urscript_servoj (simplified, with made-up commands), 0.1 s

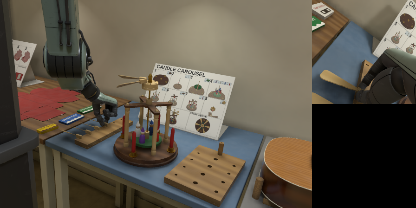R joints -39 16 56 -40 -50 69, 578 288 40, 7 -1 -100, 98 -17 7, 0, tips 19 45 148, 22 66 150, 8 53 86, -13 48 76. Torso joints 843. Base. Camera -276 -415 527, 83 44 -34, 49 -87 7
servoj([-0.6857, 0.2801, 0.9857, -0.7010, -0.8804, 1.2082])
rq_move(255)
set_thumb([0.019, 0.045, 0.148])
set_index([0.022, 0.066, 0.150])
set_middle([0.008, 0.053, 0.086])
set_ring([-0.013, 0.048, 0.076])
set_torso([0.843])
set_base([0.000, 0.000, 0.0000])

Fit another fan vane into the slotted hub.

servoj([-0.6847, 0.2661, 1.0309, -0.6862, -0.9027, 1.1828])
rq_move(254)
set_thumb([0.021, 0.060, 0.143])
set_index([0.024, 0.052, 0.145])
set_middle([0.008, 0.053, 0.082])
set_ring([-0.013, 0.048, 0.074])
set_base([0.000, 0.000, -0.0002])
